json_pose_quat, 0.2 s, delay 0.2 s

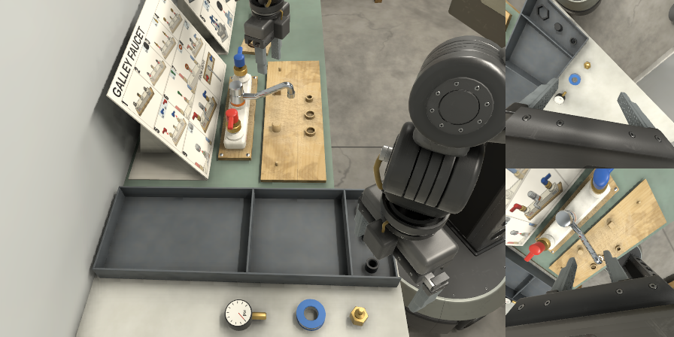R 512 -293 177, 0 0 -100, -84 -54 0, 51. L 602 250 239, 0 0 -100, 0 100 0, 110. Camera 838 406 761, -22 -58 -78, -90 42 -7
{"right": {"position": [0.512, -0.293, 0.177], "rotation": [0.002, -0.876, 0.482, 0.000], "gripper": 0.051}, "left": {"position": [0.602, 0.250, 0.239], "rotation": [0.000, 0.000, -1.000, 0.000], "gripper": 0.110}}

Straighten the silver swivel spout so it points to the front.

{"right": {"position": [0.489, -0.281, 0.164], "rotation": [0.000, -0.940, 0.342, 0.003]}, "left": {"rotation": [0.000, 0.001, -1.000, 0.000]}}
